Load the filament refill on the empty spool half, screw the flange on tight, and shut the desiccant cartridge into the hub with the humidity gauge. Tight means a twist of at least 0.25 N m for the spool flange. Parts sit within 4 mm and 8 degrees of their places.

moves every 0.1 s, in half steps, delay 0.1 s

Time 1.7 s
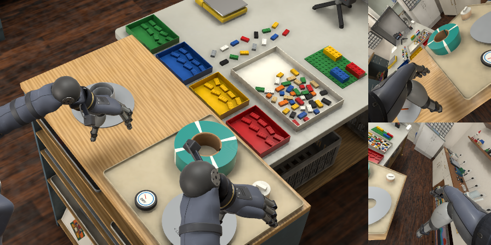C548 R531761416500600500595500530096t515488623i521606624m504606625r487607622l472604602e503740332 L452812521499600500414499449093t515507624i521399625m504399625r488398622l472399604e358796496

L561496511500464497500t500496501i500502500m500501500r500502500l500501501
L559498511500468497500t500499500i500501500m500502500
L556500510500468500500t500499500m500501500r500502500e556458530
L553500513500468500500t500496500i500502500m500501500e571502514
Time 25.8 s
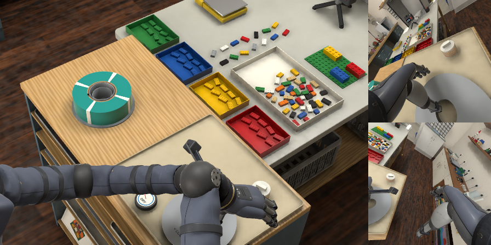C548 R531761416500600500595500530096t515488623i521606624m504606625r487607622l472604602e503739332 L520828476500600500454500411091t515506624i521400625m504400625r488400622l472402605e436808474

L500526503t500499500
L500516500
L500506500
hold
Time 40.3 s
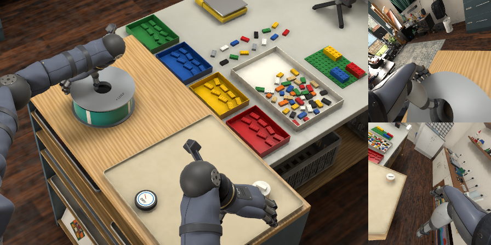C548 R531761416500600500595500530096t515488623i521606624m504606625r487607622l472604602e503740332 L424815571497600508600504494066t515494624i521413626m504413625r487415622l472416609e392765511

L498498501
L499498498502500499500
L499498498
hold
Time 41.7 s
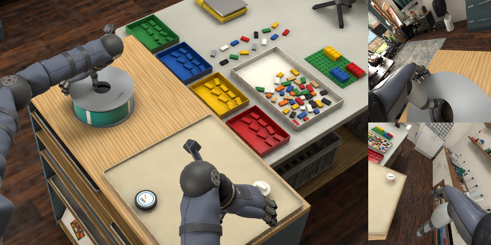C548 R531761416500600500595500530096t515488623i521606624m504606625r487607622l472604602e503740332 L423818572498600508600502496066t515494624i521413626m504413625r487415622l472416609e392766511

L500502500
hold
Lt502488500i499505500m500504500r501503500
hold
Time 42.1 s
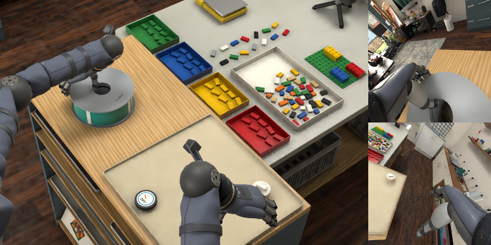C548 R531761416500600500595500530096t515488623i521606624m504606625r487607622l472604602e503740332 L423819572498600508600502496065t514494624i521413626m504413625r487415622l472416609e392766511

hold
L500500497
hold
L499502498
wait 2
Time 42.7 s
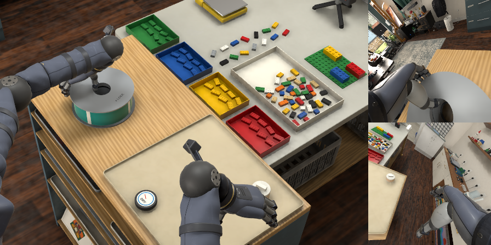C548 R531761416500600500595500530096t515488623i521606624m504606625r487607622l472604602e503740332 L423819572499600509600502496065t515494625i520413626m504414625r488415622l472416609e392767511

L500502500
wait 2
L501502502500502500500
L501502504500508500500
L502502509500514500500
L500502513500518500500t499488500i500506500
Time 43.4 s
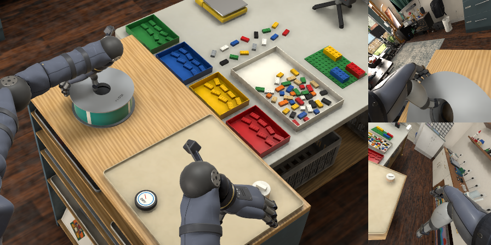C548 R531761416500600500595500530096t515488623i521606624m504606625r487607622l472604602e503740332 L423819572499600508600502492065t516494625i520413626m504414625r488415622l472416609e392767511

L501500514500524500500
L501500517500528500500
L502502516499532498500
L503500518500534500500
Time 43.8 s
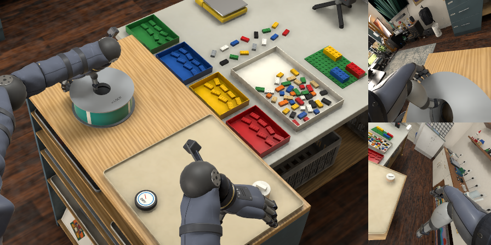C548 R531761416500600500595500530096t515488623i521606624m504606625r487607622l472604602e503740332 L424819575500600508596502474065t515494625i520413626m504414625r488415622l472416609e389766511

L506500518500536500500
L509502518500536500500
L511502517500534500500
L511502517502534499500
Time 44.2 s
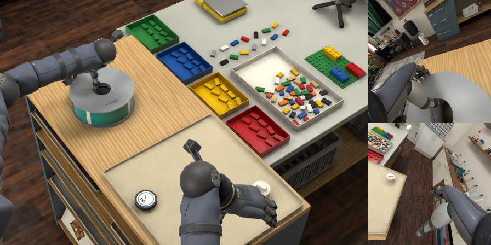C548 R531761416500600500595500530096t515488623i521606624m504606625r487607622l472604602e503740332 L425819579502600507586502450065t515494625i520413626m504414625r488415622l472416609e385765511

L512502516502534499500
R500500500 L514502515500534500500
L514502515500536500500
L513502513500536500500
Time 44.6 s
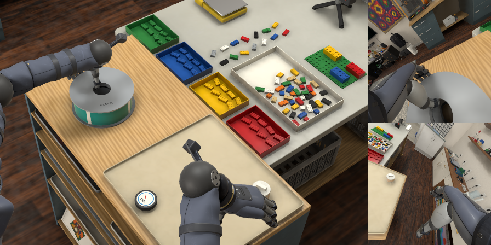C548 R530761416500600500595500530096t515488623i521606624m504606625r487607622l472604602e503740332 L428819583504600507571502429065t515494625i520413626m504414625r488415622l472416609e381764511

L514500512500534500500
L514502512500534500500
L514502509500534497500
L514502509502530499500
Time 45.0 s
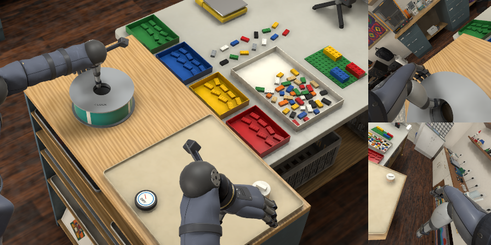C548 R531761416500600500595500530096t515488623i521606624m504606625r487607622l472604602e503740332 L431819585506600505550502413065t515494625i520413626m504414625r488415622l472416609e378763511

L512502509500526500500
L510502507500522500500
L506502505500514500500
L502500503500510500500
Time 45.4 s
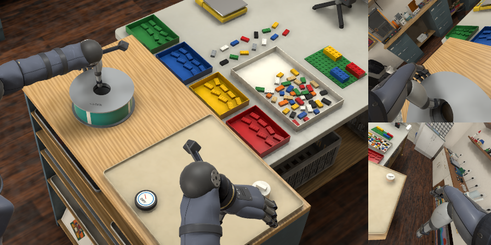C548 R531761416500600500595500530096t515488623i521606624m504606625r487607622l472604602e503740332 L434819586507600504533502406065t515494625i520413626m504414625r488415622l472416609e375762510

hold
hold
L501502502500502500500
L504502502500508500500
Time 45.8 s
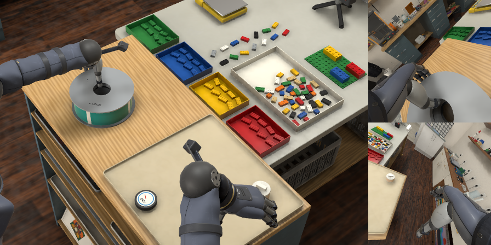C548 R531761416500600500595500530096t515488623i521606624m504606625r487607622l472604602e503740332 L434819587507600504530502405065t515494625i520413626m504414625r488416622l472416609e375762510

L508500504500514500500
L511500504500518500500
L514502505500524500500
L516502505500530500500
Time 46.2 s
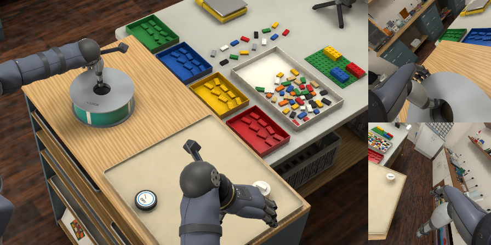C548 R531761416500600500595500530096t515488623i521606624m504606625r487607622l472604602e503740332 L436819587507600503519502402065t515494625i520413626m504414625r488416622l472416609e374762510

L518502504502532499500
L520502503502534499500
L518502501500534500500
L518500501500534500500
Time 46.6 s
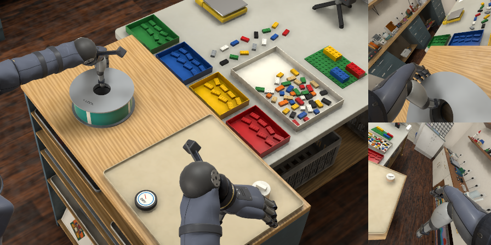C548 R531761416500600500595500530096t515488623i521606624m504606625r487607622l472604602e503740332 L440819588508600502495502400065t515494625i520413626m504414625r488416622l472416609e373761510

L519500498500534500500
L519500498499536498500
L520500497499536498500
L519500495502534499500
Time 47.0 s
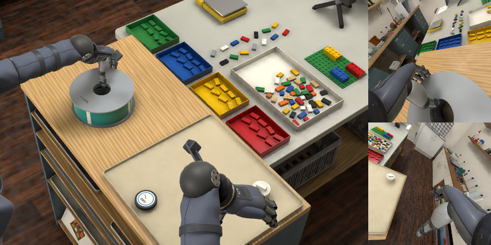C548 R531761416500600500595500530096t515488623i521606624m504606625r487607622l472604602e503740332 L444819587508600499469501405065t515494625i520414626m504414625r488416622l472416609e373761510

L519500495502534499500
L518500494500536500500t499487499i501504500r500502500
L520500493500536500500e511498501
L518500491500534500500
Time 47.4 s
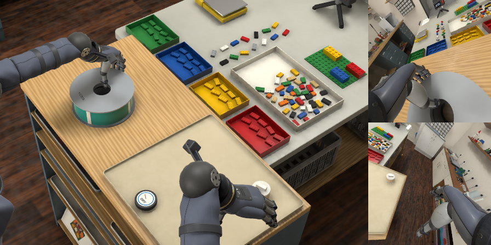C548 R531761416500600500595500530096t515488623i521606624m504606625r487607622l472604602e503740332 L447819586507600497446502416065t515494625i521414626m504414625r488416622l472416609e374762510

L516500488500534500500
L515500486500536500500
L515500486500536500500
L513500485499536498500
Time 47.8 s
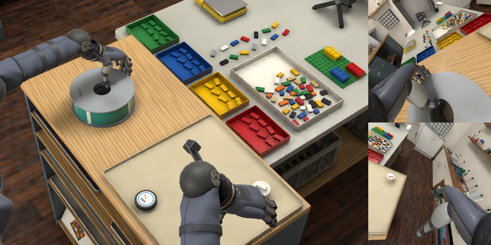C548 R531761416500600500595500530096t515488623i521606624m504606625r487607622l472604602e503739332 L451819583506600496426502432065t515494624i521413625m504414625r488416622l472416609e377762510

L512498483499536498500
L511498484500536500500
L511500481500536500500
L510500480500534500500
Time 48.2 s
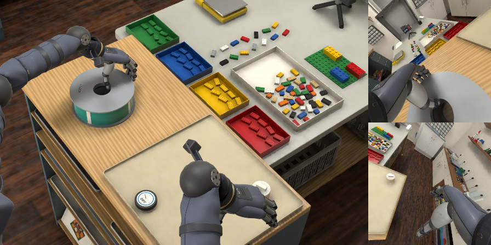C548 R531761416500600500595500530096t515488623i521606624m504606625r487607622l472604602e503739332 L453819580506600494411502454065t515494624i521413625m504414625r488416622l472416609e380764511

L508500481500534500500e524502502
L507500480500536500500
L504498479500536500500
L503500480500534500500
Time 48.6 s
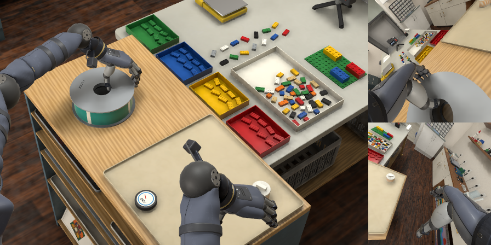C548 R531761416500600500595500530096t515488623i521606624m504606625r487607622l472604602e503740332 L455820575504600493402502478065t515494624i521413625m504414625r488415622l472416609e385765511

L501500482500532500500
L501500482500532503500
L501500484500528503500
L499500488500522500500
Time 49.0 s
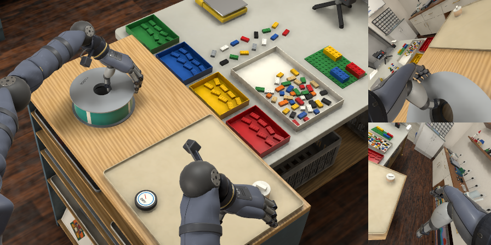C548 R531761416500600500595500530096t515488623i521606624m504606625r487607622l472604602e503739332 L455820572501600492400502502065t515494624i521413625m504414625r488415622l472416609e392767511

L500500493500514500500
L499500496500510500500
L499500496
hold
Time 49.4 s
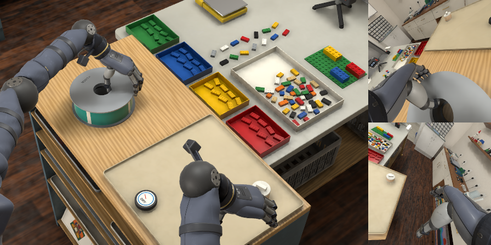C548 R531761416500600500595500530096t515488623i521606624m504606625r487607622l472604602e503739332 L455820570501600492401502513065t515494624i521413625m504414625r488415622l472416609e396767511

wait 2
Lt500494500i500503500m500502500r500501500
L500500500t500501500i499500500m500501500r500501500
Lt500502500i500498500m500498500r500498500l500498500
Lt500502500i500497500m500497500r500497500l500497500
Lt500503500i500496500m500496500r500495500l501498500
Lt500507500i500493500m500492500r500490500l501494499
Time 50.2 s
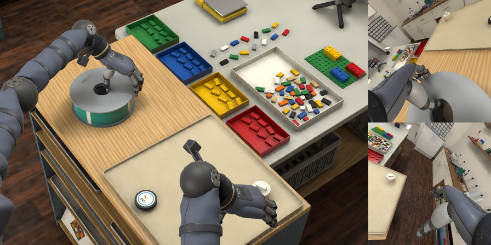C548 R531761416500600500595500530096t515488623i521606624m504606625r487607622l472604602e503740332 L455820570501600492401502513070t515496624i521410625m504411625r488413622l472413609e396767511

Lt500510500i500490500m500489500r500488500l500489497
Li500493500l500491497
Ll500494497
Ll500496498
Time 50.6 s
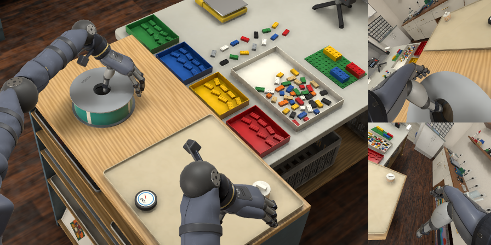C548 R531761416500600500595500530096t515488623i521606624m504606625r487607622l472604602e503740332 L455820570501600492401502513091t515506624i521400625m504400626r487401622l472403606e396767511

L500500500500498500500r500499500
L500498503500492500500
L499498508500484500500
L498500514500474500500
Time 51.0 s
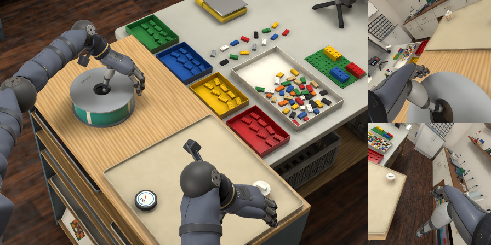C548 R531761416500600500595500530096t515488623i521606624m504606625r487607622l472604602e503740332 L455819571501600492400502509092t515507624i521400625m504400625r487400622l472400604e395767511

L499500518499468498500
L497498520499464498500
L497498520500462497500
L495498519502462499500
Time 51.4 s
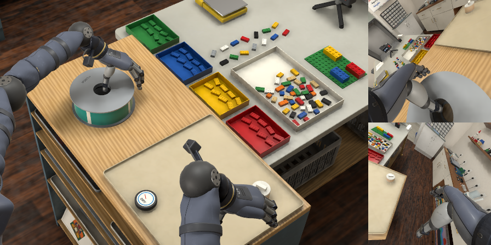C548 R531761416500600500595500530096t515488623i521606624m504606625r487607622l472604602e503740332 L455820575504600492401502484092t515507624i521400626m504400625r487399622l472400604e389767511

L492498519502462499500
L492498519500462497500
L492500519500462497500
L491502517500462497500
